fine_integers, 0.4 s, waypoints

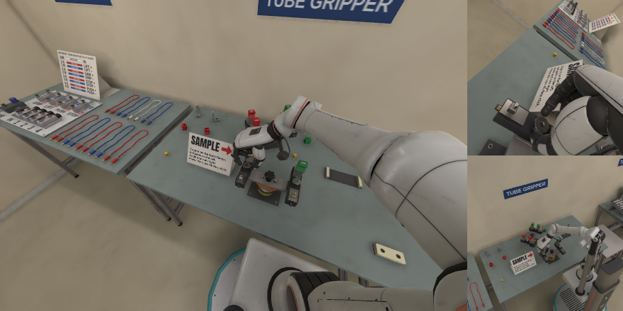R 393 284 140, 0 0 -100, 2 100 0, 18, tips 22 39 176, 22 95 177, 9 62 104, -14 57 92, -31 56 83. Base. Camera 13 186 643, 61 25 -76, 38 -93 0
39322,28375,13957,264,31407,-5,1812,2171,3903,17582,2186,9518,17727,902,6171,10354,-1409,5716,9235,-3051,5571,8338,0,0,0

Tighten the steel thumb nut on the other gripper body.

39215,28289,14099,264,31402,0,1435,2129,4209,17670,2174,9190,17830,897,6175,10568,-1411,5727,9379,-3041,5592,8430,-16,15,2
